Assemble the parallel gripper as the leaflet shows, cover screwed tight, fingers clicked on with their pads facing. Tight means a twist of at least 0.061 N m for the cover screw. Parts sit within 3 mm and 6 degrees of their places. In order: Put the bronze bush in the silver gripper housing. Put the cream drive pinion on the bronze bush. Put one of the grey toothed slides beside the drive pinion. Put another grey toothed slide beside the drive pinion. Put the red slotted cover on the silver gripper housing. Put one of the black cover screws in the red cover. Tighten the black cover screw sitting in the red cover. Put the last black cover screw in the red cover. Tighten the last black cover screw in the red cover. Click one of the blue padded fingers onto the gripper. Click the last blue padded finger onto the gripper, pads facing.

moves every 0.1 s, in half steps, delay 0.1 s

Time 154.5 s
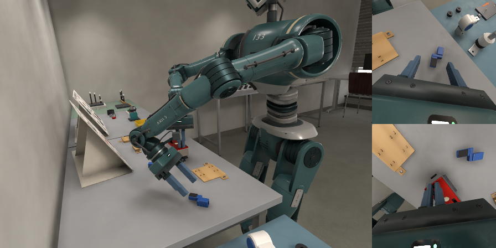C517 R488589464500600500402500521006e487520538 L495594398565572475464500407066e519514393

R500500500500618500500
R500500500500618500500
R500500500500618500500
R500500500500620500500
R500500500500620500500e508518502
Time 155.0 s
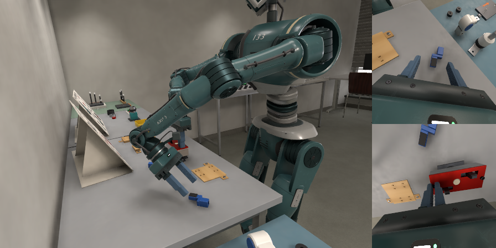C517 R488589464500600500472500596006e489527539 L495594398565572475464500407066e519514393

R500500500500620500500
R500500500500618500500
R500500500500618500500
R500500500500620500500
R500500500500612500500
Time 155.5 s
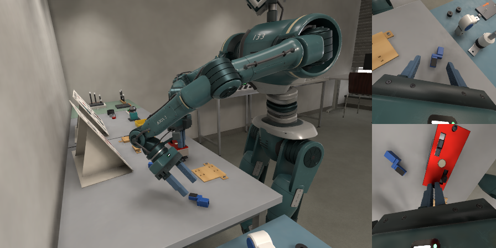C517 R488589464500600500572500570006e492533539 L495594398565572475464500407066e519514393

R500500500500572500500
hold
hold
R500500500500500500500
hold
R500500500500500500510
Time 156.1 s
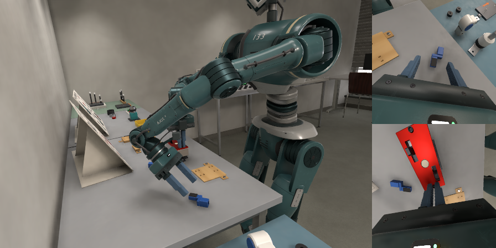C517 R488589464500600500594500534006e493535539 L495594398565572475464500407066e519514393

R500500500500500500508
hold
hold
R500500500500492500500
R500500500500452500500
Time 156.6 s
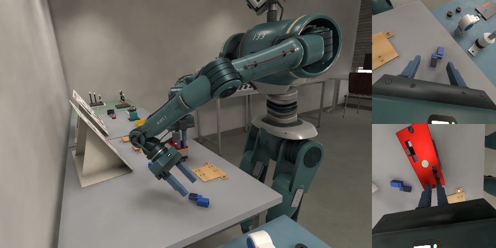C517 R488589464500600500594500535014e493535539 L495594398565572475464500407066e519514393

R500500500500408500500
R500500500500386500500
R500500500500382500500e484468501
R500500500500380500500
R500498500500380500500
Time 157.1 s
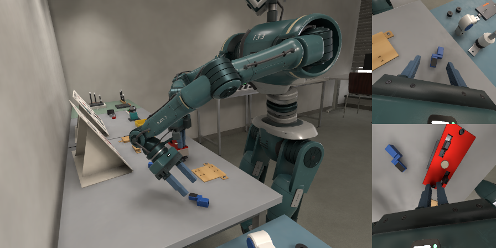C517 R488589464500600500525500597014e490528539 L495594398565572475464500407066e519514393

R500500500500380500500
R498500500500382500500
R500500500500382500500
R500498500500380500500
R500498500500380500500
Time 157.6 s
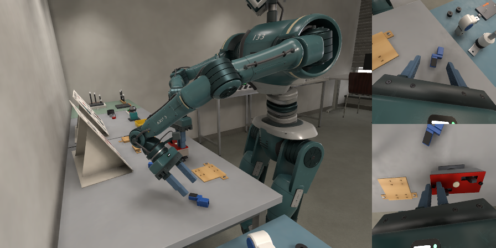C517 R488589464500600500426500567014e487522539 L495594398565572475464500407066e519514393

R500500500500380500500
R500502500500382500500
R500500500500382500500
R500500500500382500500
R500500500500380500500e494476494
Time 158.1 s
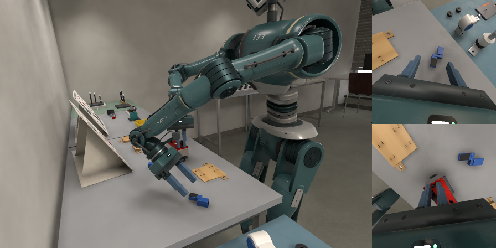C517 R488589464500600500406500467014e486518538 L495594398565572475464500407066e519514393

R500500500500380500500
R500500500500382500500
R500500500500380500500
R500500500500380500500
R500500500500380500500
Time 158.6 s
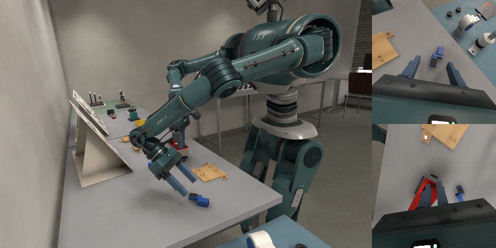C517 R488589465500600500485500401014e485513537 L495594398565572475464500407066e519514393

R500500500500380500500
R500500500500382500500
R500500500500382500500
R500500500500380500500
R500500500500388502500
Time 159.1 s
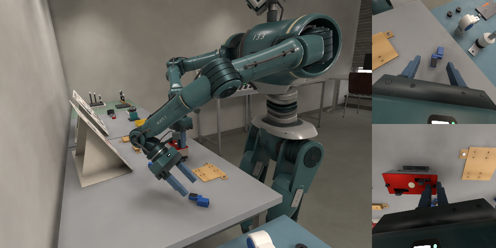C517 R488589465501600500580499441014e484509536 L495594398565572475464500407066e519514393

R500498500500430502500
R500498500500472500500
R500500500
hold
R502502500500502500486
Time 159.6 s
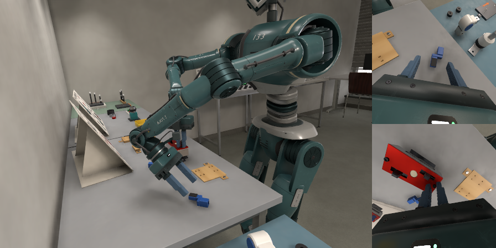C517 R488589465500600500595500469014e484508535 L495594398565572475464500407066e519514393

hold
R500500500
hold
R500500500500508500500
R498500500500550500500e500500498
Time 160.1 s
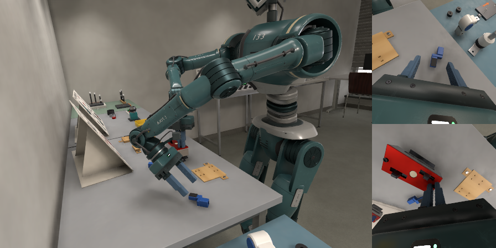C517 R488589464500600500594500467007e484508535 L495594398565572475464500407066e519514393

R500500500500594500500
R500500500500618500500
R500500500500622500500
R500500500500622498500
R498500500500622498500
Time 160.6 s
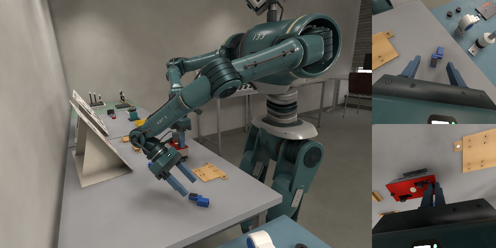C517 R488589464500600500524500403007e484511536 L495594398565572475464500407066e519514393

R500500500500624500500
R500500500500624502500
R500500500500622500500e502510504
R500500500500622500500
R500500500500624500500
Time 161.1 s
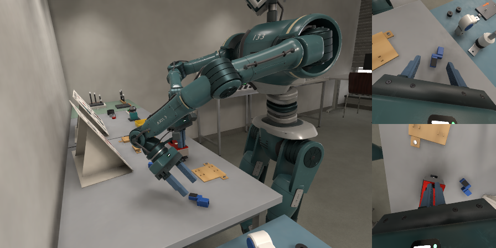C517 R488589464500600500423501436007e485515537 L495594398565572475464500407066e519514393

R498500500500624500500
R498500500500622500500
R500500500500622500500
R500500500500624500500
R498500500500624500500
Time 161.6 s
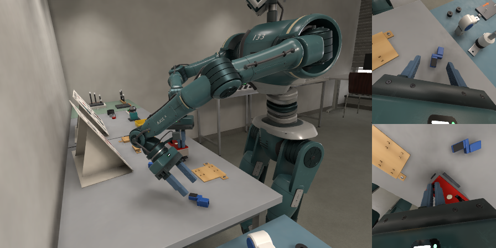C517 R488589464501600500409500540006e487521538 L495594398565572475464500407066e519514393

R498500500500622500500
R498500500500622500500
R498500500500624500500
R500500500500624500500
R500500500502624500500
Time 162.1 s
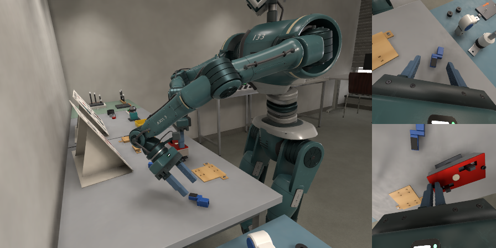C517 R488589464500600500495500600007e489527539 L495594398565572475464500407066e519514393

R502500500502616500500e508516500
R500500500500574500500
R500500500500528500500
R500500500500506500500
hold
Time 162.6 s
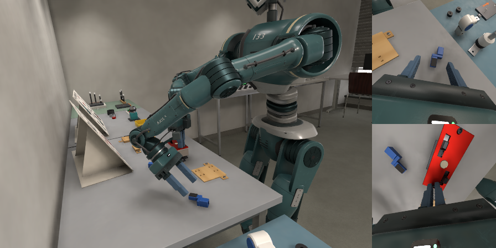C517 R488589464500600500548500587006e490529539 L495594398565572475464500407066e519514393

hold
R500500500500500500510
R500500500500500500508
hold
hold
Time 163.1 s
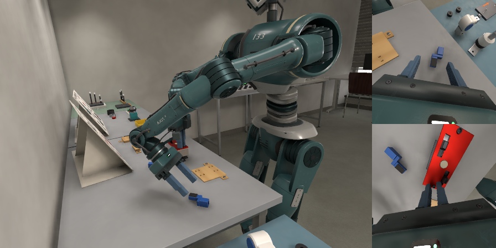C517 R488589464500600500549500587014e490529539 L495594398565572475464500407066e519514393

R500500500500492500500
R500500500500454500500
R500500500500412500500
R500500500500390500500
R502500500500386500500
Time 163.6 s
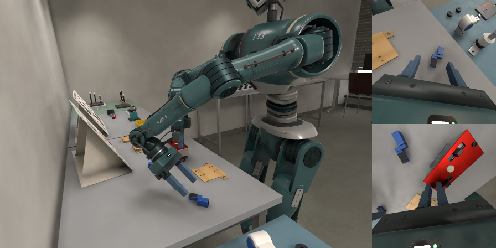C517 R488589464500600500498500600014e489526539 L495594398565572475464500407066e519514393

R500498500500386500500
R500498500500386500500
R500500500500386500500
R500500500500394500500
R500500500500432500500
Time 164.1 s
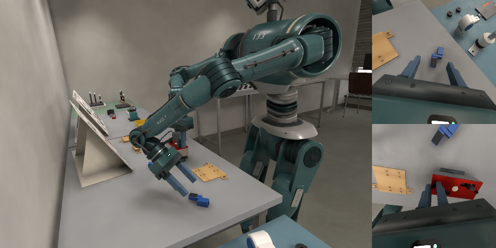C517 R488589464500600501414500551014e487521538 L495594398565572475464500407066e519514393

hold
R500500498500496498500
hold
R500500500500500500500
hold
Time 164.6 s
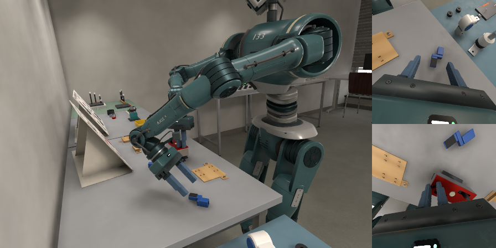C517 R488589464501600501409500541014e487521538 L495594398565572475464500407066e519514393

hold
hold
R500500500500500500486
hold
hold
hold
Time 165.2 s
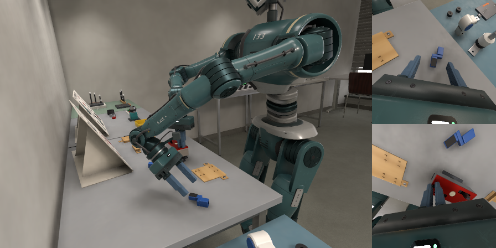C517 R488589464500600500409500541007e487521538 L495594398565572475464500407066e519514393

R500500500500526500500
R500500500500570500500
R500500500500602500500
R500500502500612500500e504514504
R500500500500614500500
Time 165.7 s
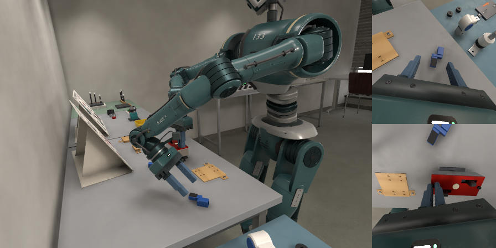C517 R488589464501600500450500587006e488524539 L495594398565572475464500407066e519514393

R498500500500614500500
R498500500500616500500
R500500500500616500500
R502500500500590500500
R502500500500546500500
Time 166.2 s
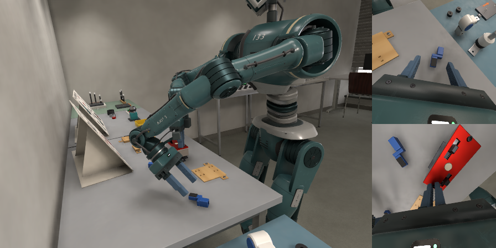C517 R488589464500600500544500590006e490529539 L495594398565572475464500407066e519514393

hold
hold
hold
R500500500500500500510
R500500500500500500508
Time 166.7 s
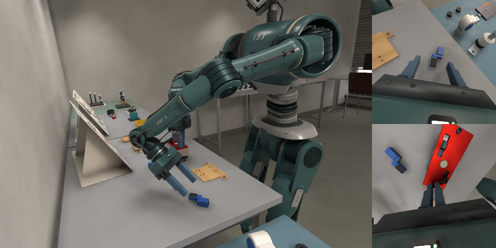C517 R488589464500600500549500587014e490529539 L495594398565572475464500407066e519514393

hold
hold
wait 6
R500488500
R500476500
R500470500
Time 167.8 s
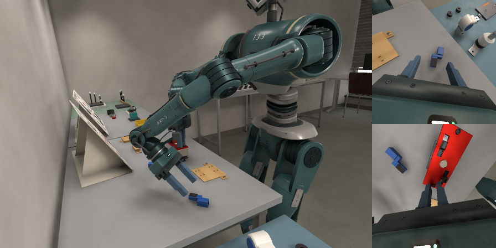C517 R488586464500600500549500587014e490528539 L495594398565572475464500407066e519514393

R502474500
hold
R500494500
hold
hold
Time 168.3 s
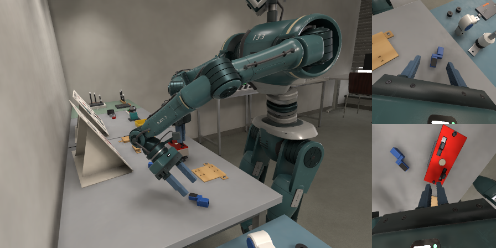C517 R488583464500600500549500587014e489527539 L495594398565572475464500407066e519514393

R496488498500498500518
R488480495500492502500
R467492481500480508500
R445514468503466512500
R422534459505454518500
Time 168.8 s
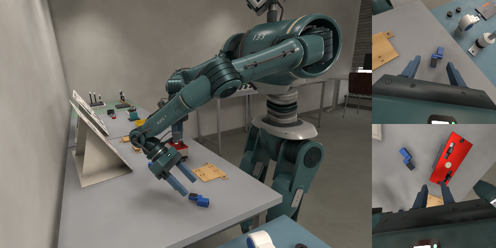C517 R481582461495600501536501593032e488525535 L495594398565572475464500407066e519514393

R414544454505448520500
R430552463505456516500
R451552476505470512500
R473548489502484508500
R490538494
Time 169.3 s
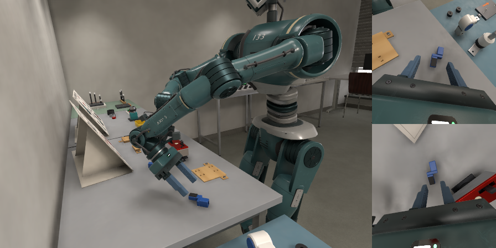C517 R466594453483599501504499600032e488526525 L495594398565572475464500407066e519514393

R498522498
hold
hold
hold
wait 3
R498510498
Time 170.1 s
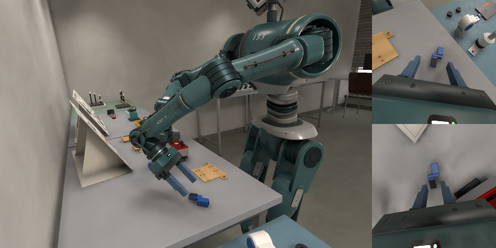C517 R466597452483598501504500600032e489528524 L495594398565572475464500407066e519514393

R494522496
R494528496
R494528496
R496524496
R498520498
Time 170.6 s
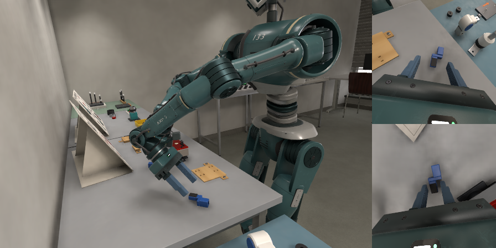C517 R464603451483599501504500600032e490530522 L495594398565572475464500407066e519514393

R498512498
R500506500
hold
hold
R500500500500502500468
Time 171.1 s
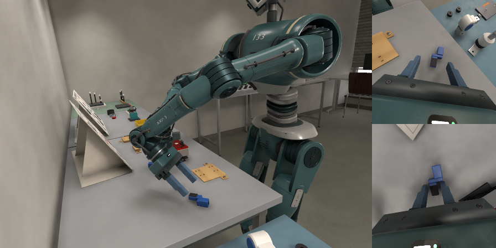C517 R464605451483598501504500600032e491531521 L495594398565572475464500407066e519514393

hold
hold
hold
hold
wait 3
R500482500498500500500
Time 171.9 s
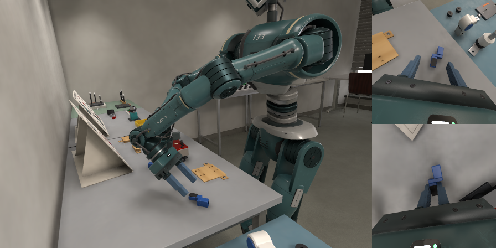C517 R464605451483598501505500600017e491531521 L495594398565572475464500407066e519514393

R500466502496502498500
R500460506488508495500
R502466510480514491500
R503470516469520483500
R505472520461526476500
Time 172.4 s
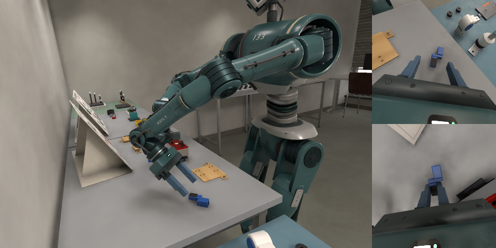C517 R465597453487599491512510599017e490529531 L495594398565572475464500407066e519514393

R507470522455530470500
R507468522455530468500
R507466522458530464500e523508575
R507466524460528460500
R507466524460526458500
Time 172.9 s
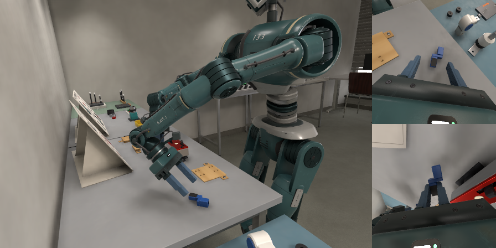C517 R466589458508589455545537581017e495533552 L495594398565572475464500407066e519514393

R507466524462524456500
R507464524464522454500
R507462526466520451500
R507462526468518449500
R507460526468514447500
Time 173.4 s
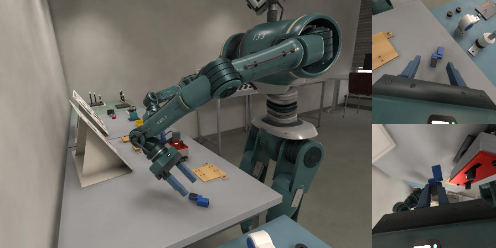C517 R468579465528562426576533556017e502538562 L495594398565572475464500407066e519514393

R507460528470512447500
R505460528472508447500
R505464526474506451500
R505474520478502459500
R503494514487500475500
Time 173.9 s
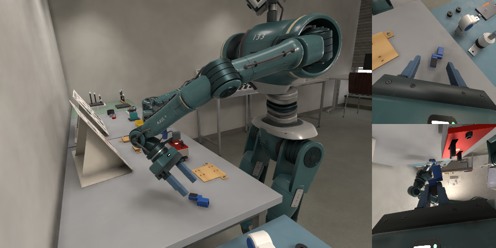C517 R469569472541525412590506543017e507542564 L495594398565572475464500407066e519514393

R502510506493500486500
R500512502
hold
hold
hold
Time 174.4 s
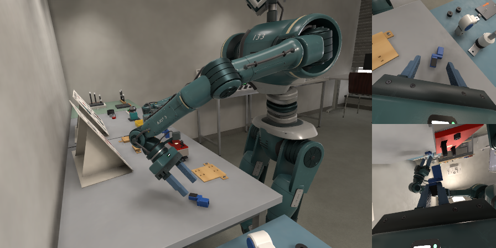C517 R470570473543517411590500543017e507544562 L495594398565572475464500407066e519514393

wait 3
R510500498
R520502493
R526502493
R526502493
R526502493
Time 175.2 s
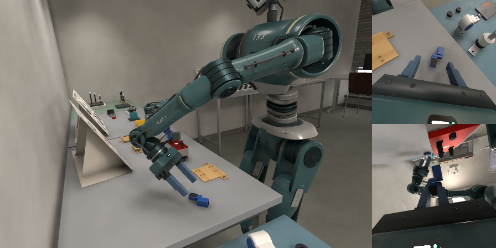C517 R474570472543517411590500543017e509544565 L495594398565572475464500407066e519514393

R526502493
R526502493
R526502493
R526502495
R526502495
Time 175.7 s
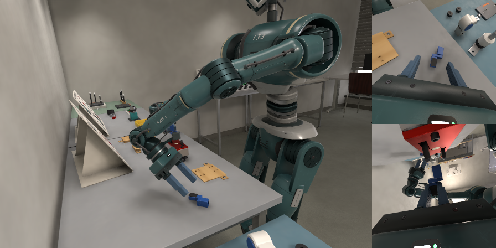C517 R480571470543517411590500543017e512545568 L495594398565572475464500407066e519514393

R524502493500498500500
R522502493
R514504495
R506508498
R502510500
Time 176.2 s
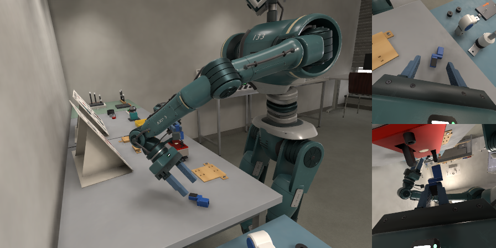C517 R486572469543517412590500544017e514546569 L495594398565572475464500407066e519514393

R500510500
R500510500
R500510500
hold
hold
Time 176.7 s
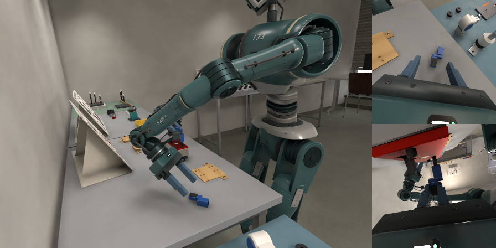C517 R486574469543517412590500544017e514547568 L495594398565572475464500407066e519514393

hold
hold
R500508500
R500516500
R500518500
R500516500
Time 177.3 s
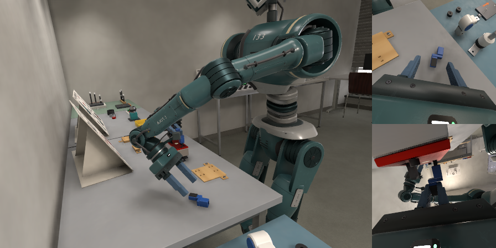C517 R486576469543517412590500544017e514547567 L495594398565572475464500407066e519514393

R500514500
R500516500
R500520500
R500524500
hold
